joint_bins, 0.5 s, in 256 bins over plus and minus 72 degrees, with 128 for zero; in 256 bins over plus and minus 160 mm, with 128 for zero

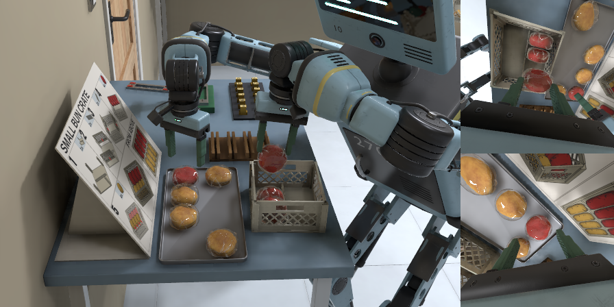R joints 144 55 -99 103 -77 95 31, 510 -297 79, 0 0 -100, 30 -95 0, 75. L joints 142 -1 -79 91 -76 95 -35, 408 -104 151, 9 -8 -99, 76 -64 12, 53. Torso joints 303. Base. Camera 1172 625 756, -57 -65 -51, -76 65 1

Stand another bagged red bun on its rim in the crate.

123 129 127 129 124 124 121 173 123 129 124 134 123 123 132 117 128 128 128 128
